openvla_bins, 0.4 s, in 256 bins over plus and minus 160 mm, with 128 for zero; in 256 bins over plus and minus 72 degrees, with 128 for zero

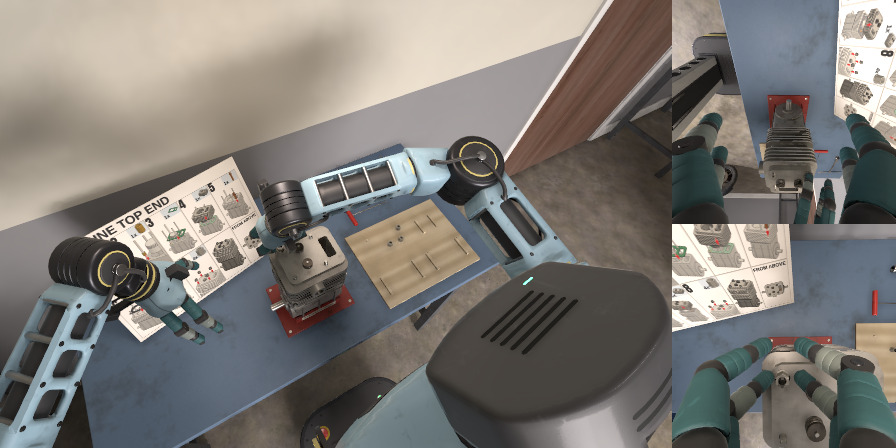R -125 29 745, -22 24 94, 87 -38 30, 19, tips 19 -18 131, 19 17 131, -19 18 131, -19 -18 131. L -252 137 633, 22 39 89, -49 -75 45, 112, tips 19 66 131, 19 -66 131, -19 -66 131, -19 66 131. Base. Camera 923, 6 -54 -84

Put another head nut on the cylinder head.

129 125 122 128 128 128 55 128 128 128 128 128 128 128 127 127 128 128 128 128 128 128 128 128 128 255 128 128 128 128 128 128 128 128 128 128 128 128 128 128 128
